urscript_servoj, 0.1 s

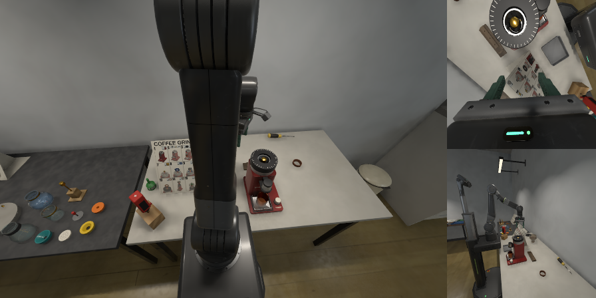R joints 10 17 101 -1 62 112, 418 -129 342, 0 -1 -100, -86 51 0, 72. Torso joints 535. Base. Camera -89 -7 817, 69 -6 -72, -8 -100 0
servoj([0.1679, 0.3022, 1.7630, -0.0092, 1.0753, 1.9475])
rq_move(89)
set_torso([0.535])
set_base([0.000, 0.000, 0.0000])

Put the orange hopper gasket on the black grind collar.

servoj([0.0691, 0.3472, 1.6938, 0.0008, 1.1006, 1.9690])
set_base([0.000, 0.000, -0.0001])
